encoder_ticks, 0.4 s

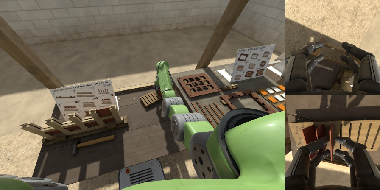R joints 10 43 3 55 135 123 21, 642 -308 840, 1 -4 -100, -27 96 -4, 12, tips 18 -14 147, 18 14 147, -18 13 147, -18 -14 147. L joints 72 43 16 46 140 119 -92, 278 787 904, 5 14 -99, 94 34 9, 42, tips 18 29 146, 18 -30 147, -18 -29 147, -18 29 147. Torso joints 701. Base. Head -14 53. Camera 106 -16 1540, 59 -15 -80, -24 -97 0
2165,2537,2079,2671,3582,3452,2286,12,18,-14,147,18,14,147,-18,13,147,-18,-14,147,2863,2541,2230,2568,3641,3399,1006,42,18,29,146,18,-30,147,-18,-29,147,-18,29,147,701,0,0,2048,1887,2647

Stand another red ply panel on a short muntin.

2165,2536,2076,2671,3587,3444,2290,8,18,-11,147,18,11,147,-18,10,147,-18,-11,147,2863,2541,2229,2568,3641,3398,1006,43,18,29,146,18,-30,147,-18,-30,146,-18,29,146,701,0,0,2048,1887,2647
